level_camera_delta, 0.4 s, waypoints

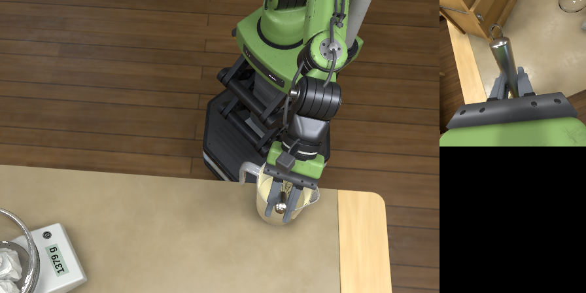R 106 806 245, -23 72 -65, -94 0 34, 23. Camera 1002, 0 91 42, 100 0 0

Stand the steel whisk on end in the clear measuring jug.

R500507501500500500477
